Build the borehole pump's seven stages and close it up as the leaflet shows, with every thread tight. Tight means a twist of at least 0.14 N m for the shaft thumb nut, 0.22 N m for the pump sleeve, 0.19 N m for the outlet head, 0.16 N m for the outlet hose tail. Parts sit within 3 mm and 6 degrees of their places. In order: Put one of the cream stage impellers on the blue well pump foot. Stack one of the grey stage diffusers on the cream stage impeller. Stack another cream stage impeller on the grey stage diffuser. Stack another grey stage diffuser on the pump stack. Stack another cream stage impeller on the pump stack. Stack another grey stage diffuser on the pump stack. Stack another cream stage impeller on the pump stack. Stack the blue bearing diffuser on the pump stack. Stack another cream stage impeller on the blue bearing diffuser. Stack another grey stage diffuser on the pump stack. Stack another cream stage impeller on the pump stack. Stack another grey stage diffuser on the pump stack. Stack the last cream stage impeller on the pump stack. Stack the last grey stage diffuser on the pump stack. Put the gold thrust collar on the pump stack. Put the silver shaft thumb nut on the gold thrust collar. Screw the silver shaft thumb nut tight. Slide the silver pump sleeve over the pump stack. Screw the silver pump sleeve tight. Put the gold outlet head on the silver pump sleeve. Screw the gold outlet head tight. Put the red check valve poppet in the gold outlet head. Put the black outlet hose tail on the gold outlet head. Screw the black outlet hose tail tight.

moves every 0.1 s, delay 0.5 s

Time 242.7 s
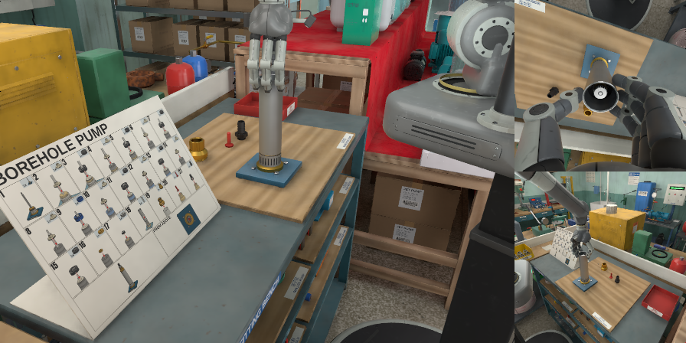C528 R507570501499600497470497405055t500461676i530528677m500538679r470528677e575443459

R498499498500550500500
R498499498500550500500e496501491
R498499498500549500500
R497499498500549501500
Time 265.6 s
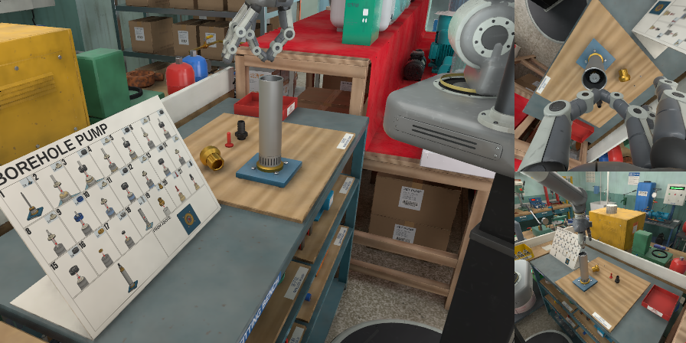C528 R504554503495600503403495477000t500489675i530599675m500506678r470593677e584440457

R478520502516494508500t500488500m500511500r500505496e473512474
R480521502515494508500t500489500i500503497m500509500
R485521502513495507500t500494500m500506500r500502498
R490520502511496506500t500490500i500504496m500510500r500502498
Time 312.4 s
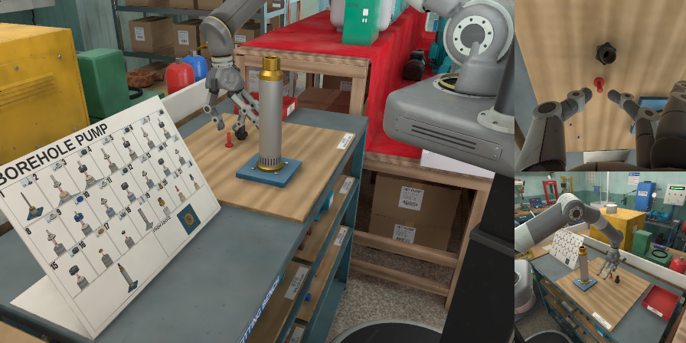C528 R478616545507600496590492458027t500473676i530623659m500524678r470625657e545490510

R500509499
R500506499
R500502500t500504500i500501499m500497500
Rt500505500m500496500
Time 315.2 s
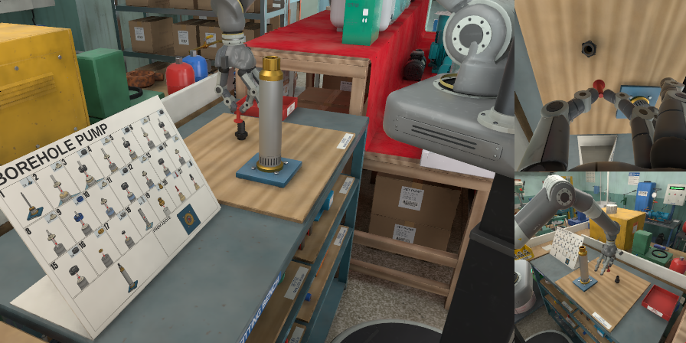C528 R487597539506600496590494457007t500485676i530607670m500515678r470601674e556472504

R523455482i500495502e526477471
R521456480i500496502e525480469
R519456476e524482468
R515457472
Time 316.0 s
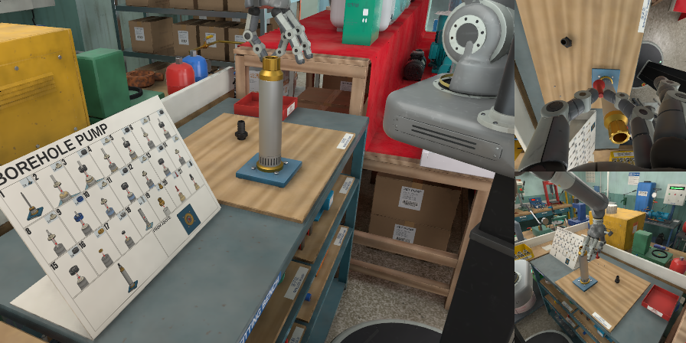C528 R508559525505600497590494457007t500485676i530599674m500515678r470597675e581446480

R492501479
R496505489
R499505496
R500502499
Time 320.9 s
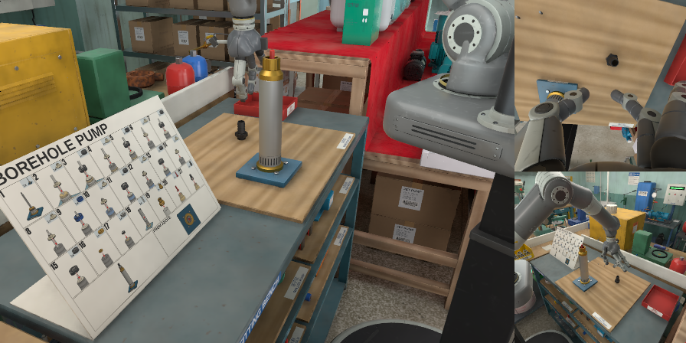C528 R493592547504600506526493596038t500468676i530623659m500530678r470625657e568469510

R498516504
R500507500500500500500
R500502500
hold
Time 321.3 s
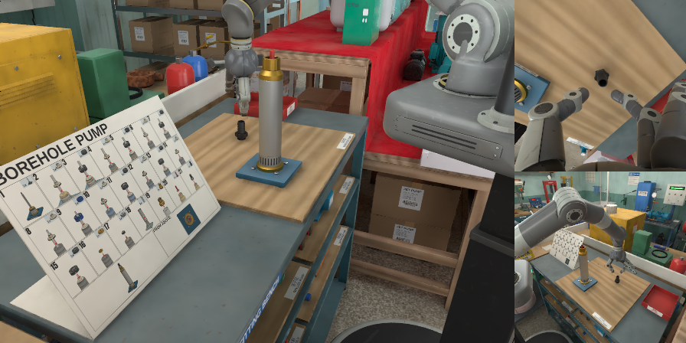C528 R489607558500600506482494598039t500468676i530623659m500530678r470625657e565484521

R500500500
hold
hold
R500504499
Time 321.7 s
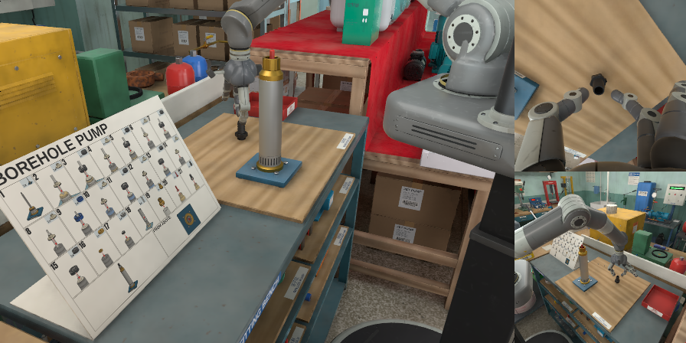C528 R488613560500600506479494598039t500468676i530623659m500530678r470625657e563490524

R500509499
R500514499
R500516499
R501513499
R501508500
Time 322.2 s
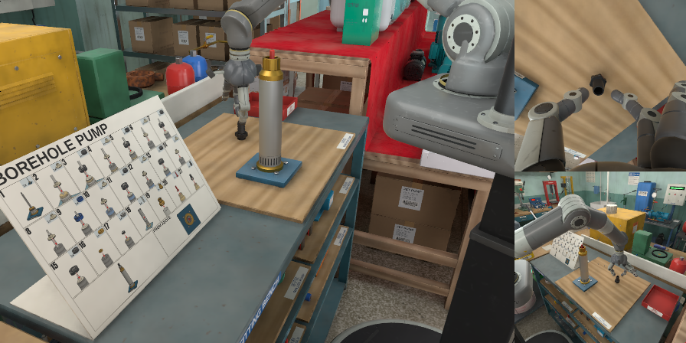C528 R488613560500600506479494598039t500468676i530623659m500530678r470625657e563490524

hold
Rt500505500i500502498m500495500
R500500500m500494500
Rt500505500m500494500
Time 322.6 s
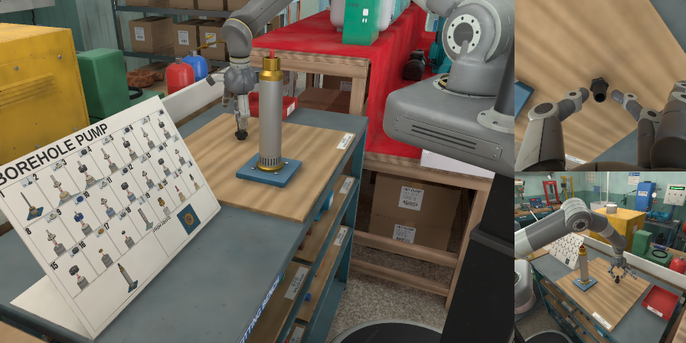C528 R488619559500600506479494598039t500468676i530623659m500530678r470625657e562493525

Rt500505500m500494500
Rt500505500m500494500
Rt500505500m500494500
Rt500502500m500499500
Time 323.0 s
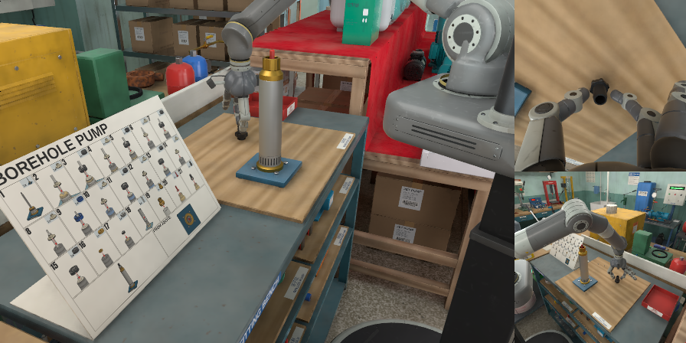C528 R488621560500600506479494598035t500470676i530622659m500527679r470625657e561494525

Rt500503498i500502498m500493497r500499501
Rt500507497i500498501m500488495r500495505
Rt500510497i500494505m500484494r500493506
Rt500509497i500493506r500493506
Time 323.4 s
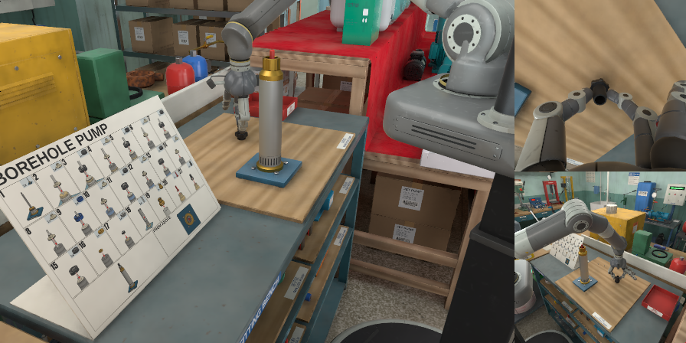C528 R488621560500600506479494598023t500475676i530622660m500521679r470625657e561494525

R500498500t500509497i500494504r500492506
R501491499i500495503r500492506
R501481498500498500500i500495503r500492506
R502469494500492500500i500493505r500492505e513481496
R504460490500485500500i500492505r500492505
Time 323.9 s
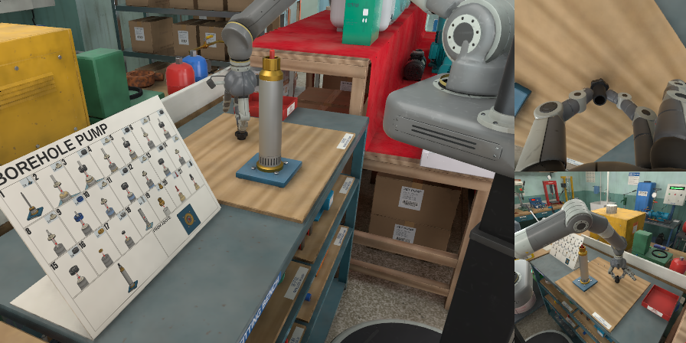C528 R488621560500600506479494598020t500476676i530617664m500519678r470621660e561494525

R506456486500476500500i500496502r500494504
R506454483500469500500i500501499r500494503
R507453480500466500500i500499500r500496502
R508451479499466499500i500496502e525474490
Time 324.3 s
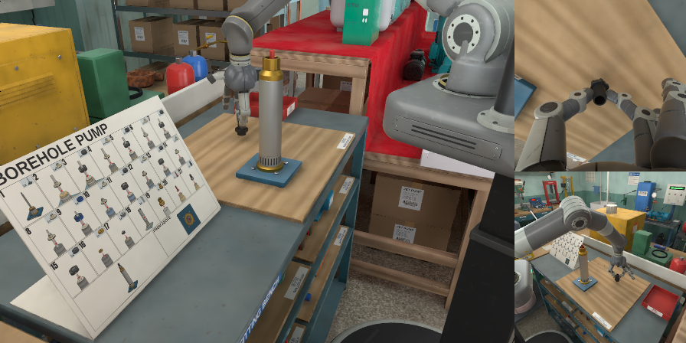C528 R488617559500600506478494597019t500476676i530609669m500519678r470611668e562491524

R509450479499466499500r500497501e525476489
R509451479499465499500i500496502e524477487
R508453477499465499500r500497501e521479486
R507455477499465499500i500497501r500496501e519482486
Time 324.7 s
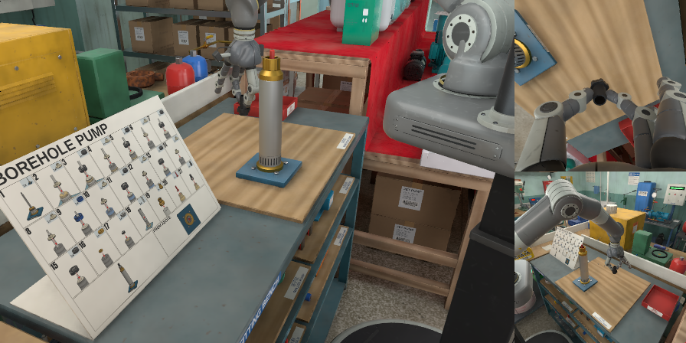C528 R490595552496600506441492580019t500476676i530604672m500519678r470601674e571478520

R507458478499464499500e518485487
R508461478499465499500i500498501e517487488
R508463476499468499500e516487487
R509464474499470499500e515486486
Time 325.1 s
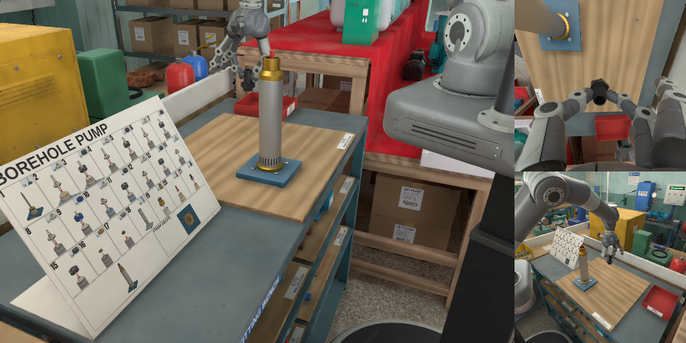C528 R494573543494600504408493539019t500476676i530599675m500519678r470598675e583466514

R511465468499471499500e516485482
R513467463499471499500e517485479
R514473459500469499500e517487481
R514480458499468499500
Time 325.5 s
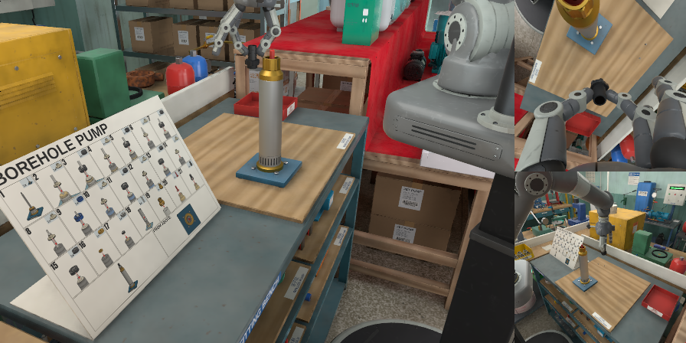C528 R497555533493600501401493486019t500476676i530596676m500519678r470594676e591459508

R513487464499471499500
R511492471499478499500
R507499481499488500500
R503504490499496500500
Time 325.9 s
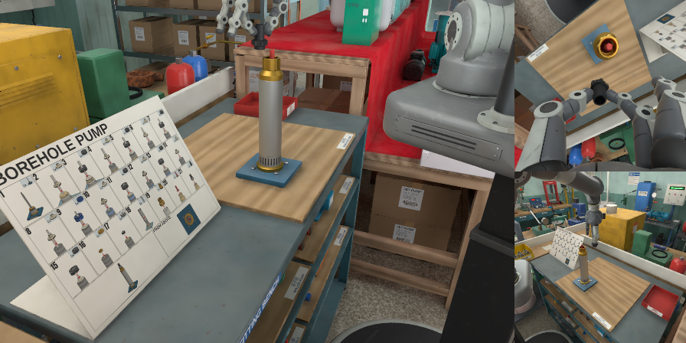C528 R501542520493600498414493449019t500476676i530596676m500519678r470594676e599452499

R502504496
hold
hold
hold
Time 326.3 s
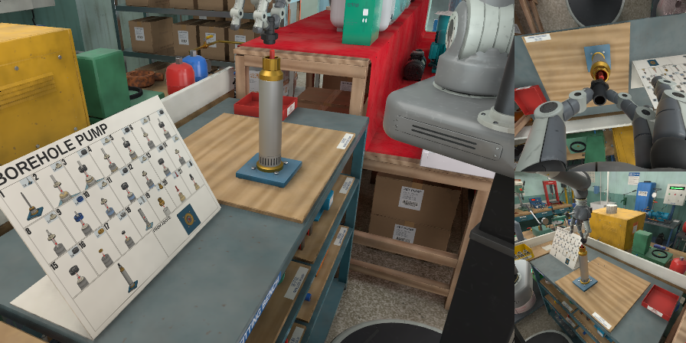C528 R507535503495600496445494417019t500476676i530596676m500519678r470594676e606448493

hold
hold
hold
hold
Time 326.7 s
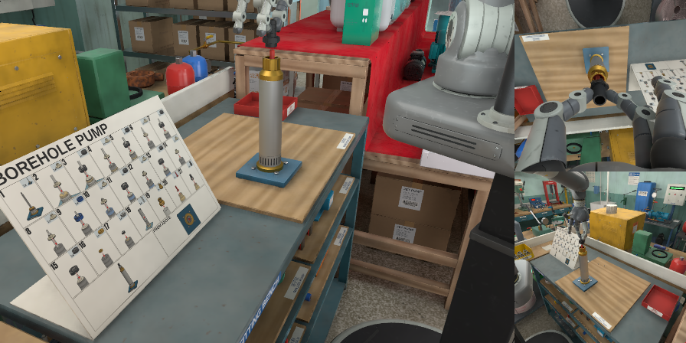C528 R508537501496600495446493416019t500476676i530596676m500519678r470594676e607448493

hold
R500502500
R501504499
R501505499
R501506500
R501507500
R500508500
R500508500
R500508500
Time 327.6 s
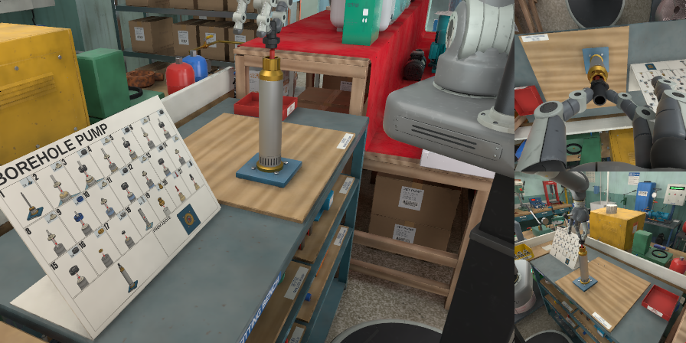C528 R508538501496600495446493416019t500476676i530596676m500519678r470594676e607448493

R501507500
R501506500
hold
hold
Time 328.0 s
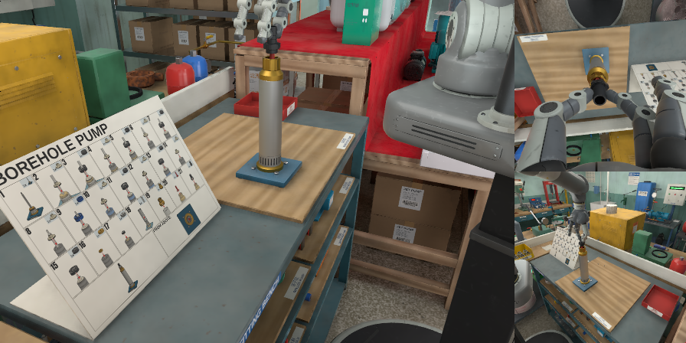C528 R508541501496600495446493416019t500476676i530596676m500519678r470594676e606448494

R500502499500514500500
R500502499500529500500t500510496i500499500m500485494
R500501498500542500500
R500501498500551500500
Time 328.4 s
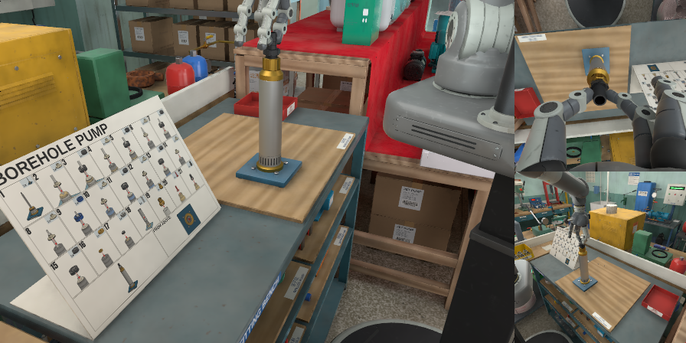C528 R508544501496600495446493416019t500477675i530596676m500519678r470594676e606449495

R499501498500555500500
R499501498500555500500e489490469
R499501498499553500500
R499501499499551500500
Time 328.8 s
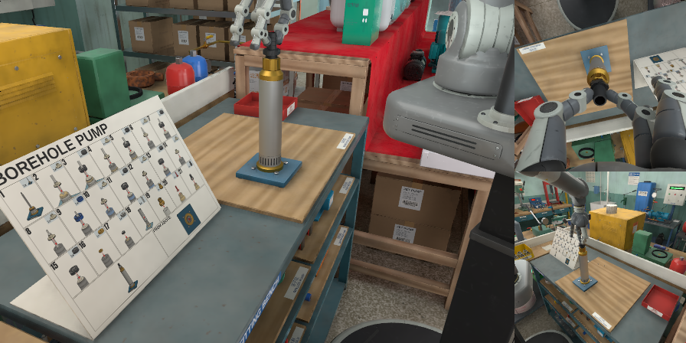C528 R508544501495600496429494429019t500477675i530595676m500519678r470594676e605447491

R498501499500549500500
R498501499500548500500
R498501499500548501500
R498501499500548501500
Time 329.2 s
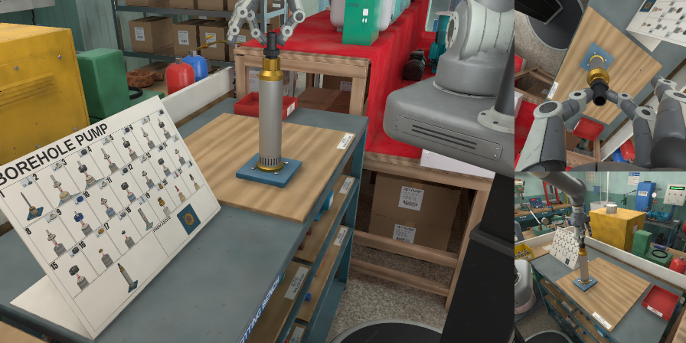C528 R508544501494600502400494502019t500477675i530595676m500519678r470594676e601441476

R498500499500548500500
R498500500500548500500e496502506
R498500500500548500500
R498500500500548500500
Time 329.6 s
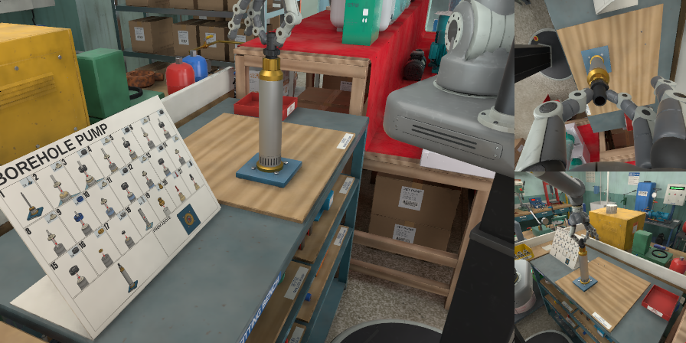C528 R509544501497600505430494571019t500477675i530595676m500519678r470594676e597440469

R497500500500549500500
R498500501500550501500
R498500501500550501500
R498500501500551500500
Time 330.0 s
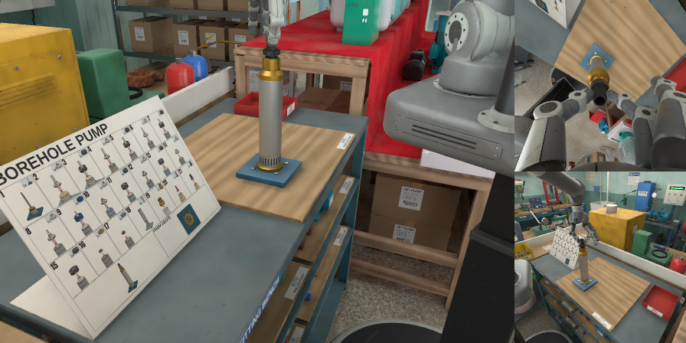C528 R509544501501600506495494600019t500477675i530595676m500519678r470594676e595440468

R499500501500551500500
R499500501500552500500
R500500501500553500500e499501503
R500500501500549500500t500509497m500484494
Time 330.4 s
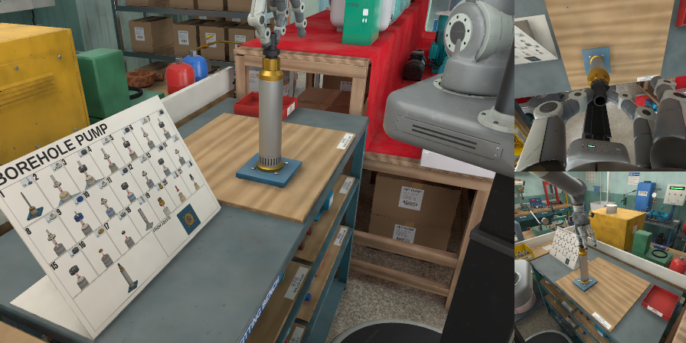C528 R509544501505600504565494576019t500477675i530595676m500519678r470594676e593440469

R500500501500540500500
R500500501500528500500t500505499m500490497
R500500501500513500500t500501500m500498500
Rt500499500m500501500
